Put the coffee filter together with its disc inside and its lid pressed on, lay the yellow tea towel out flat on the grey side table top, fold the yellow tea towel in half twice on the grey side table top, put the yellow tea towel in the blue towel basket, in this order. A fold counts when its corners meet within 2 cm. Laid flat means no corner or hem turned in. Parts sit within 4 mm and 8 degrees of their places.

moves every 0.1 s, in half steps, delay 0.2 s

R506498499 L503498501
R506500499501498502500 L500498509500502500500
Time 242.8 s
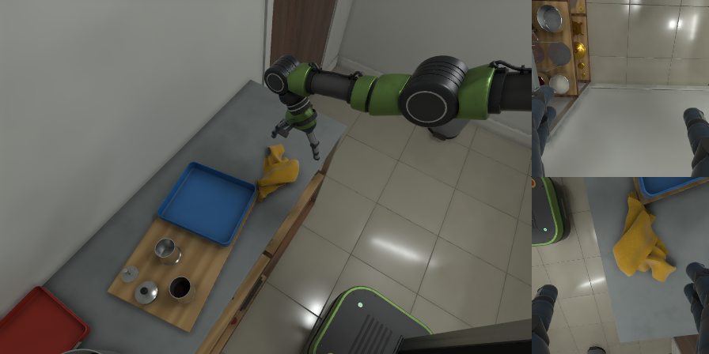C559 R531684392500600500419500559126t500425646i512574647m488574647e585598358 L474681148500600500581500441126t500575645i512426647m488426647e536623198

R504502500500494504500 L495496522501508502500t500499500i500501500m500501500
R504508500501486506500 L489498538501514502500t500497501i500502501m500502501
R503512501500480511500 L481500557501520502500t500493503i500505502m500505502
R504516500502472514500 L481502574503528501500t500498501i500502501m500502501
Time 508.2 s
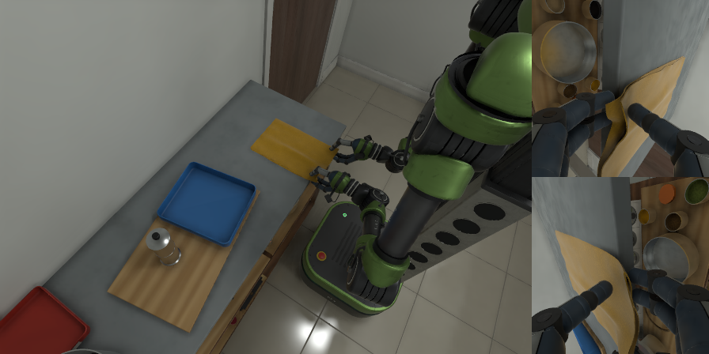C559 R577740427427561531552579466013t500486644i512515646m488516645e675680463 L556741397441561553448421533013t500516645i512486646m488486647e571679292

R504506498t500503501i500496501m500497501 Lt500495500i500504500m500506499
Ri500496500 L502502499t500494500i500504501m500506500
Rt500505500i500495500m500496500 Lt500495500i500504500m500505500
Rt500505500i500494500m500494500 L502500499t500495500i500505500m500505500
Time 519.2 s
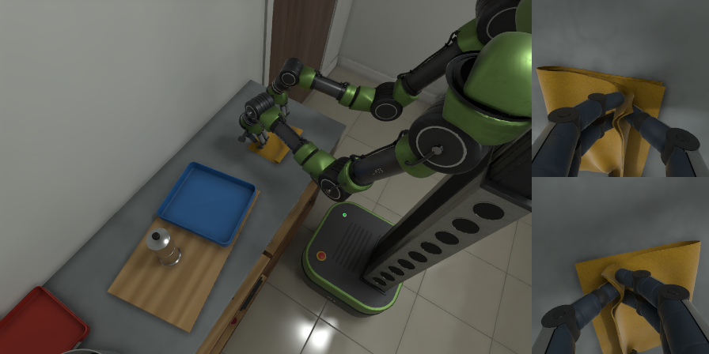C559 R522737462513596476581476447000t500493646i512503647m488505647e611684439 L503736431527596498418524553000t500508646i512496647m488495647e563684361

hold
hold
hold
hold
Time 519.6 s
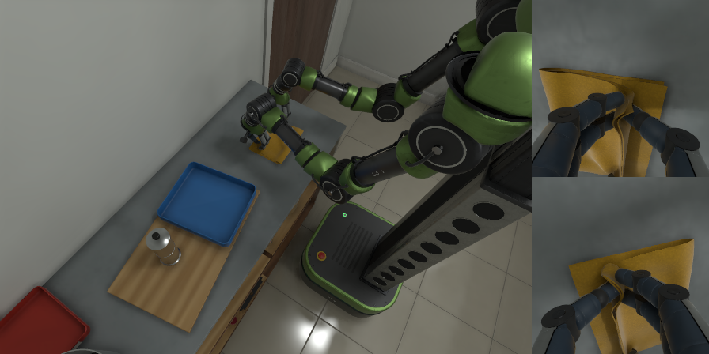C559 R523737462513596476581476447000t500493646i512503647m488505647e613684439 L504736430527596498418524553000t500508646i512496647m488495647e564685360

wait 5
R497496503497500493500 L498496501495500494500
R492494506492500486500 L496492502490500487500
R487490510489500481500 L493492503487500482500
R485492511486500478500 L493494503486500478500
R485494511485500476500 L493496503485500476500
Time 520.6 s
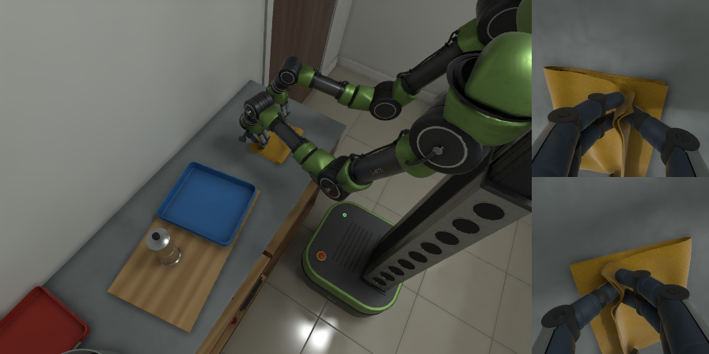C559 R523736462518595474580470448000t500493646i512503647m488505647e610683440 L504736431531595495420529552000t500508646i512496647m488495647e562684362

R487496510485500476500 L495496502483500477500
R491498509488500477500 L495498502486500478500
R493498508489500481500 L494500501487500482500
hold
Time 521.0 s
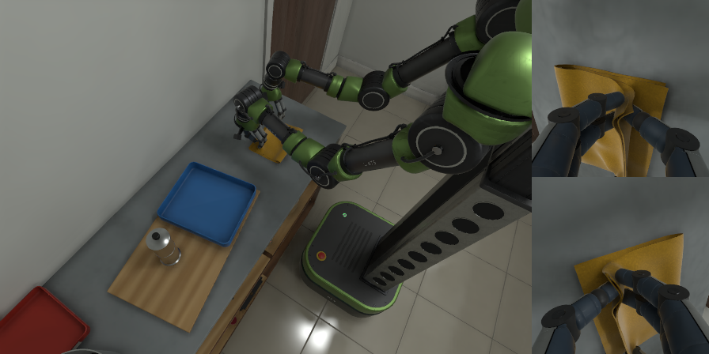C559 R520736464531589466575455452000t500493646i512503647m488505647e599677445 L503736431544589487425544548000t500508646i512496647m488495647e554679368

R499498503 L499498498
hold
R503498501500500500500
hold
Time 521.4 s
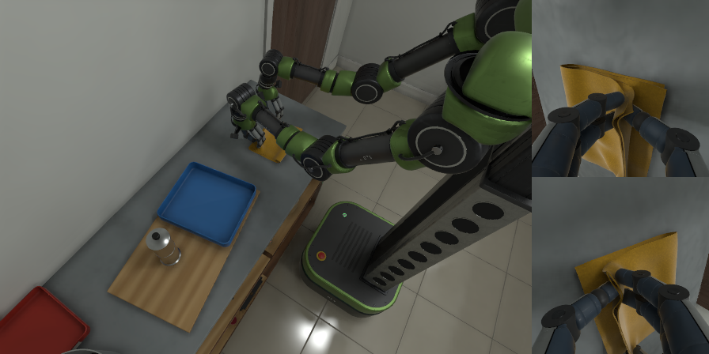C559 R519736464536585462572448453000t500493646i512503647m488505647e593672447 L502736432550585483428551546000t500508646i512496647m488495647e549675372

hold
R503498501
hold
hold
hold
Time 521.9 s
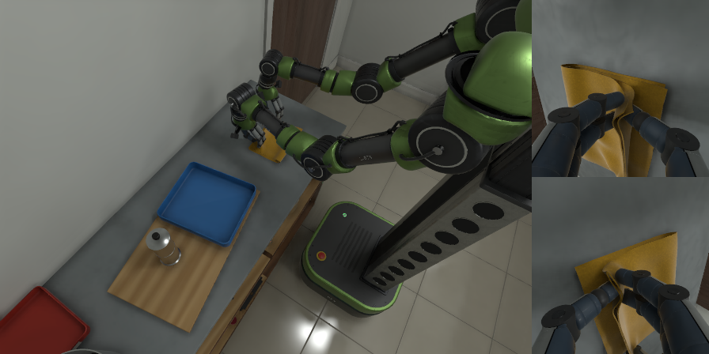C559 R519736464536585462572448454000t500493646i512503647m488505647e593672448 L502735432550585483428551546000t500508646i512496647m488495647e549675373

hold
Lt500472483
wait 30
R501498502 L501498497
R499496503t500528483i500477487m500479488 L500498500t500473483m500522488
R496494506501500502500t500521488i500484491m500486492 L496496502501500502500t500480488i500514492m500515491
R496492506502500504500t500509495i500495496m500495497 L495496502502500504500t500492495i500504497m500505496
R494492507505500506500t500491499i500512499m500511500 L493494503502500505500t500509500i500489500m500489500
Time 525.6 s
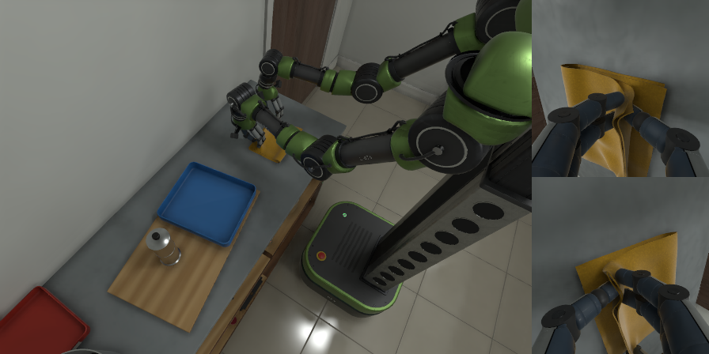C559 R519735464536585462572448454000t500492646i512503647m488505647e593672448 L502735432550585483428551546000t500508646i512496647m488495647e549674373

R492494506506500508500t500498500i500505499m500503500 L492494506506500508500t500504500i500494500m500495500
R490494507508500512500t500489501i500513500m500511500 L491492509508500512500t500513501i500486501m500487500
R489494505508500514500t500495500i500506500m500505500 L491492509508500514500t500505500i500494500m500495500
R494492505511500515500t500488500i500512500m500512500 L492490506509500516500t500511500i500489500m500489500
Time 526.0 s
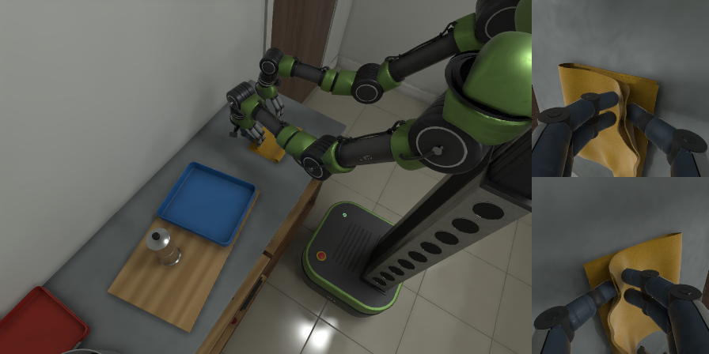C559 R517735466533587464574452452005t500488645i512510646m488510647e593672448 L500735433547587485426548547006t500512645i512489646m488489647e549674373

R495488502513500518500t500497500i500503500m500503500 L494486505513500518500t500503500i500496500m500496500
R500480500513500520500t500491500i500509500m500510500 L501478502513500520500t500510500i500489500m500489500
R505474498514500522500t500489500i500512500m500512500 L508474499514500522500t500510500i500489500m500489500
R505478498i500511500m500511500 L507478497
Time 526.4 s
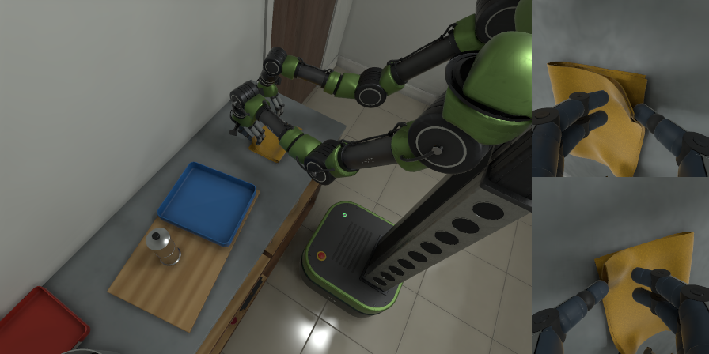C559 R515733467525592470578463450023t500479646i512519646m488519647e596675446 L498733434538592490422537550025t500522645i512479646m488480646e552677370

R505486498504500509500 L505488498506500508500t500505500
hold
hold
hold
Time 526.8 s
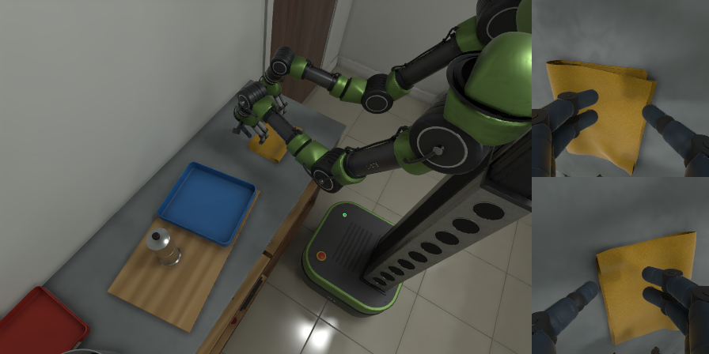C559 R516730467517595475581472448045t500469646i512530646m488530647e602679443 L499730434530595496419528552045t500531645i512469646m488470647e557680366

hold
hold
L503496497
R503498497 L503496497
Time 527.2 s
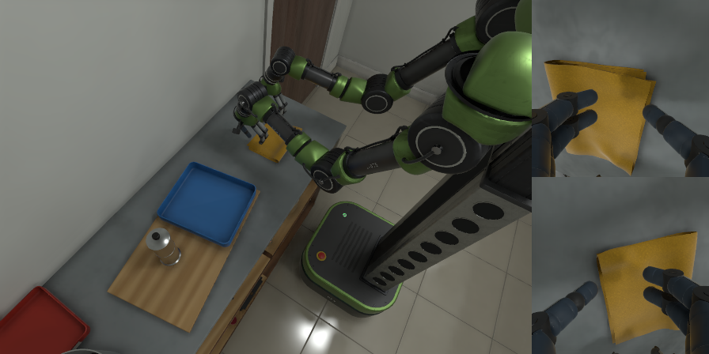C559 R516730467516595475581472448046t500468646i512531646m488531647e603679443 L499730434530595496419528552046t500532645i512469646m488469647e557681366

hold
hold
R502498499
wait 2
R506496495501502502500 L506498495501498502500
R513494490502502504500t500496500i500504500m500504500 L512494492503498503500t500505500i500496500m500496500
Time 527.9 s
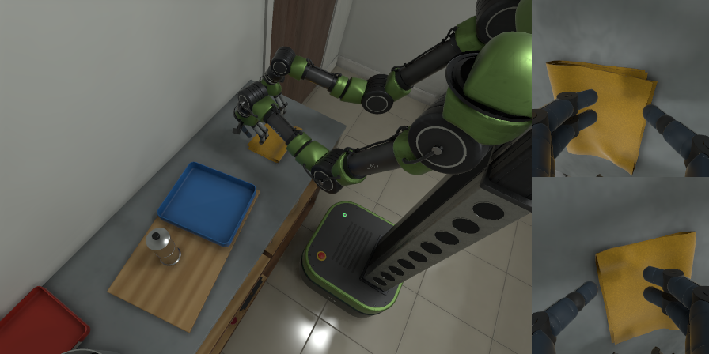C559 R516730467516595475581472448046t500468646i512531646m488531647e603679443 L499730434530595496419528552046t500532645i512469646m488469647e557681366

R530490478504504509500t500492500i500507500m500507500 L528490483507496506500t500508500i500493500m500493500
R546484466504506514500t500496500i500503500m500503500 L542484477511494510500t500504500i500496500m500496500
R558484454505506515500t500492500i500508500m500508500 L560486467512494512500t500508500i500492500m500492500
R566486446505506515500t500497500i500504500m500504500 L568488461511494510500t500504500i500496500m500496500
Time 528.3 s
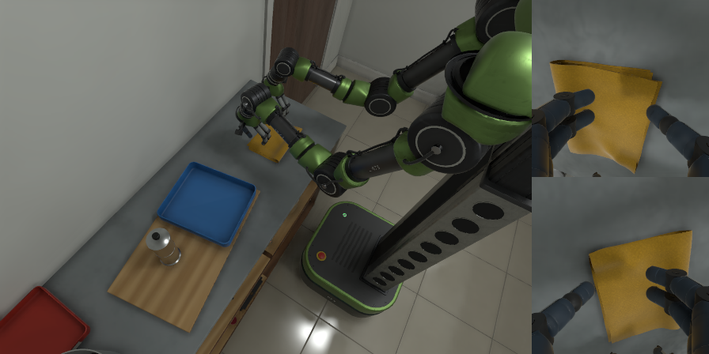C559 R519729465513596476581476446055t500463646i512535646m488535647e606681442 L501729432528596499418525551055t500537645i512465646m488465647e559682364

R569492445503504512500t500493500i500508500m500508500 L572492459510496508500t500507500i500493500m500492500
R570498447502504510500t500497500i500504500m500504500 L573496457509498505500t500503500i500496500m500496500
R570502447501502508500t500494500i500506500m500506500 L574500456506498504500t500505500i500494500m500494500
R568504447501502508500 L576504455506498504500
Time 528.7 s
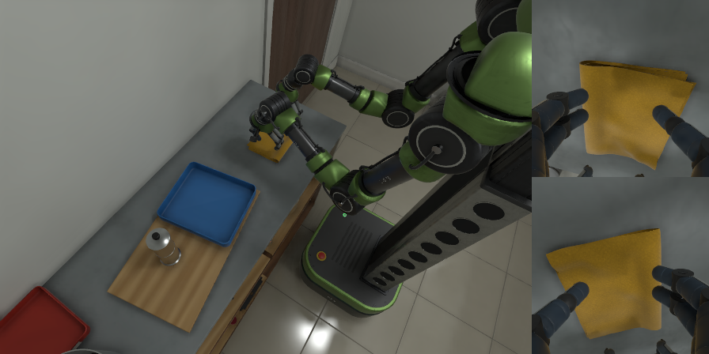C559 R529727456504598478581484443067t500458646i512541647m488541647e621687436 L512727426521597506415515550067t500543646i512459646m488459647e571688353

R566504451501502506500t500495500i500505500m500505500 L574506456506498504500t500505500i500495500m500495500
R562504457501502506500 L566506457506498504500
R552508466 L555510467
R541516473499500503500 L541514475
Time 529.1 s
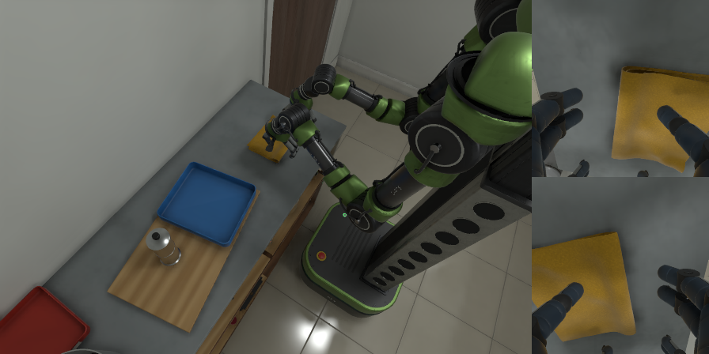C559 R541728447498598479581489442077t500452646i512546647m488546647e636691431 L525728419519598510414511549077t500548646i512453647m488453647e582691341

R529520481 L529518482
R522520486 L522518486502500499500
R516514491 L516512491
R511510495 L512508492
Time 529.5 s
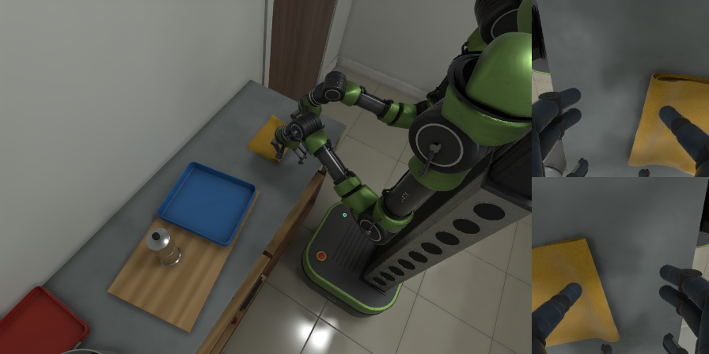C559 R547730443497598479581490442079t500451646i512548647m488548647e646691428 L532730415518598512413510549080t500549646i512452646m488452647e589691333

R507510497 L508508494
R505512498 L506512493
R504514498 L507514492
R504514498 L507512492
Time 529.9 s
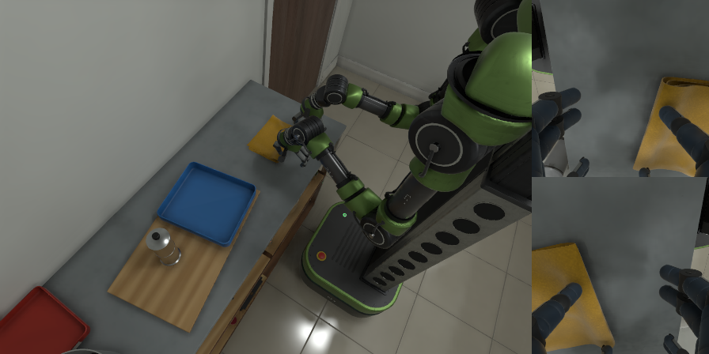C559 R549733442497598479581490442079t500451646i512548647m488548647e648691428 L534732413518598512413510549080t500549646i512452646m488452647e591691331

R504512498 L510510493
R503510497 L511508495
R503508497 L513508494
R503508497 L512508492
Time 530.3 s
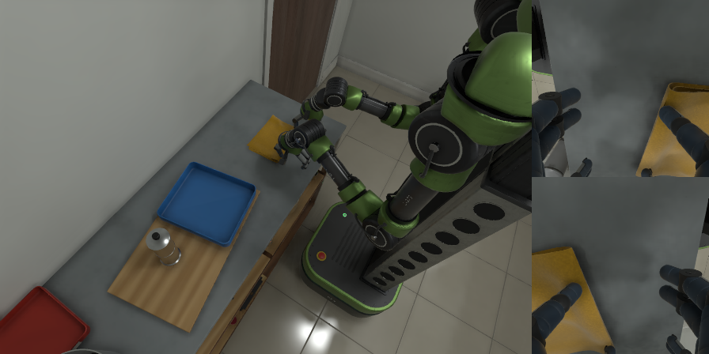C559 R549735442497598479581490442079t500451646i512548647m488548647e649691428 L535735412518598512413510549080t500549646i512452646m488452647e592691329

R504508498 L510508493
R504508498 L508510494
R504508498 L507510497
R504506498 L505510498
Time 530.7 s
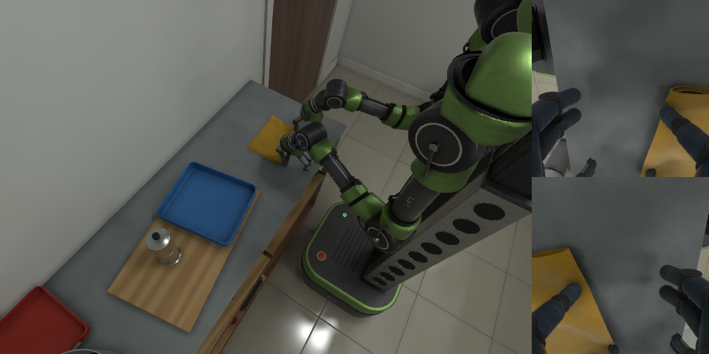C559 R550737441497598479581490442079t500451646i512548647m488548647e650691428 L536736411518598512413510549080t500549646i512452646m488452647e593691328

R504504498
R502504499 L504504498
R502502499
hold
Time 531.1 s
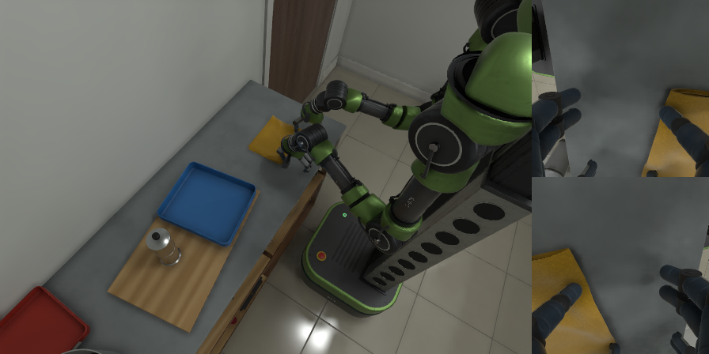C559 R550738441497598479581490442079t500451646i512548647m488548647e650691427 L537738411518598512413510549080t500549646i512452646m488452647e594691327

hold
hold
hold
L500500500
hold
hold
Rt500499499
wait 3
R502498499 L501498502
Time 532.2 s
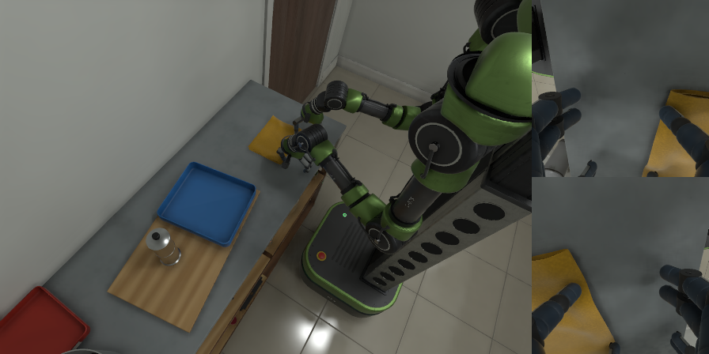C559 R550738441497598479581490442080t500450645i512548647m488548647e651691427 L537738411518598512413510549080t500549646i512452646m488452647e594691327

R502496499t500500501 L501496502
R502490499 L501490502
R502484499t500501501 L501482502
R498476501 L499474503
R493468503 L494470505
R484464509 L483466512
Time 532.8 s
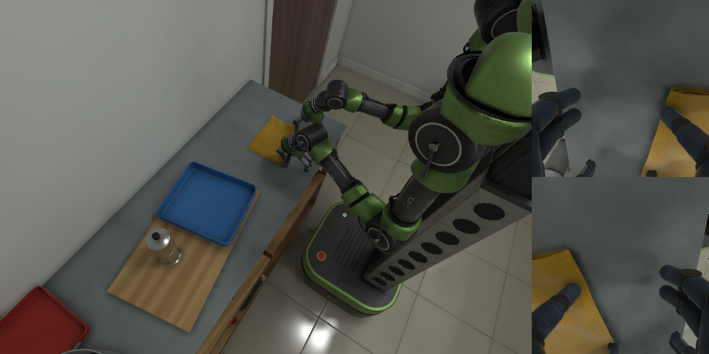C559 R550737441497598479581490442080t500450646i512548647m488548647e651691427 L537737411518598512413510549080t500549646i512452646m488452647e593691327

R477464512 L473464519
R472472517 L464470523
R470478520 L462476523
R477488517 L470486520
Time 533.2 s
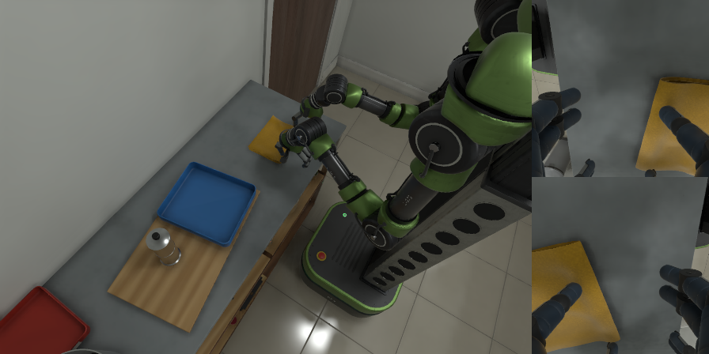C559 R548731442497598479581490442079t500451646i512548647m488548647e647691428 L535731413518598513413510549080t500549646i512452646m488452647e591691330

R486494513 L482492514
hold
R499498503 L499498503
hold
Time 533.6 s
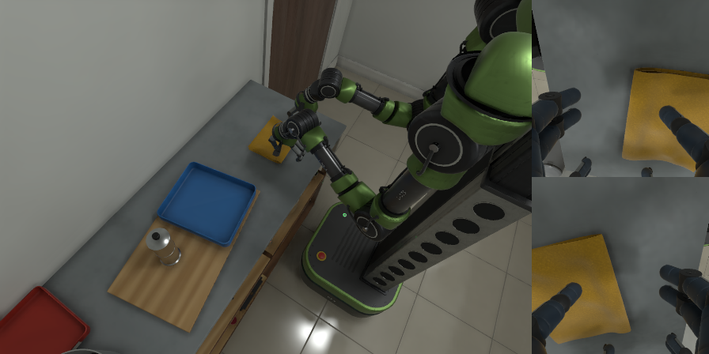C559 R543729446497598479581490442079t500451646i512548647m488548647e642691429 L529729417518598512413510549080t500549646i512452646m488452647e587691336

hold
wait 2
R499500498
hold
hold
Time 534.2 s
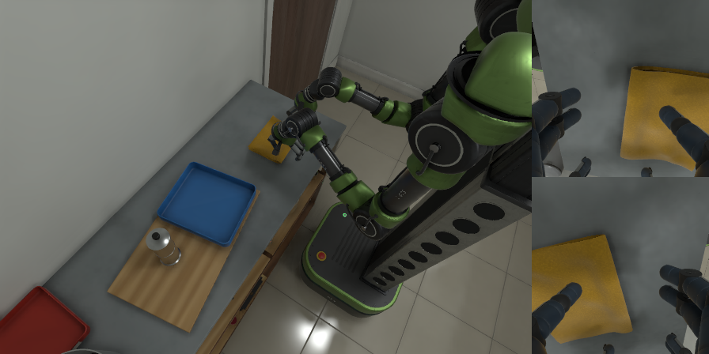C559 R543729446497598479581490442079t500451646i512548647m488548647e641691429 L529728418518598512413510549080t500549646i512452646m488452647e586691336

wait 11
R500510500 L502510499
R500520500 L501522497
R500530500 L501532497
R500532500 L501536497
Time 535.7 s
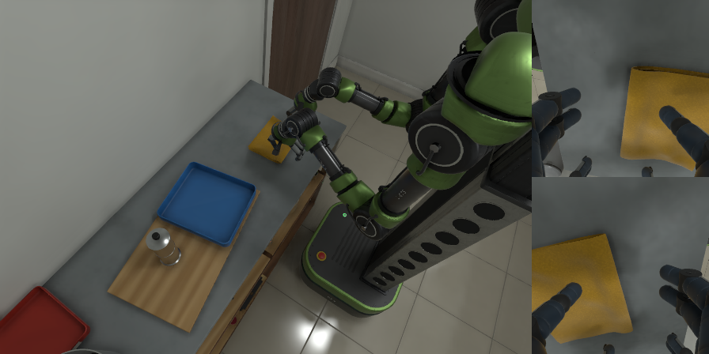C559 R543729446497598479581490442079t500451646i512548647m488548647e641691429 L529729418518598512413510549080t500549646i512452646m488452647e586691336

R499532498 L501536497
R501530497 L501532497
R504524498 L501524497
R504518498 L502518499
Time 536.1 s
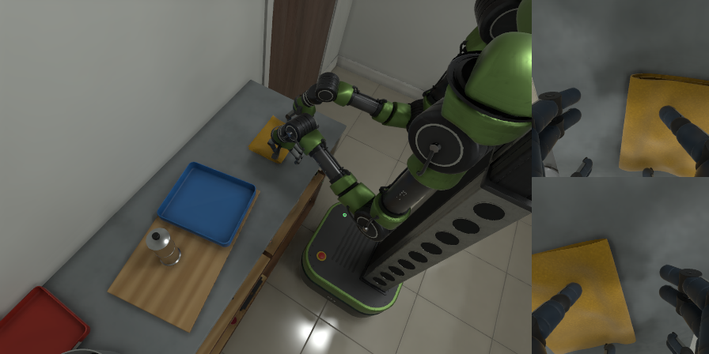C559 R543735446497598479581490442079t500451646i512548647m488548647e642691429 L528735417518598512413510549080t500549646i512452646m488452647e587691335

hold
R502504499
hold
hold
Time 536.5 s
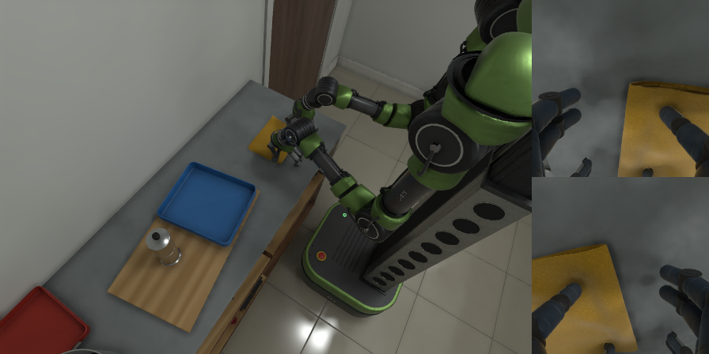C559 R543738446497598479581490442079t500451646i512548647m488548647e643691429 L528738417518598512413510549080t500549646i512452646m488452647e587691335

hold
R508498494 L506502495
R516498491 L515502489
R524498485t500499499 L521502484
R529498482500502500500 L527500481500502500500
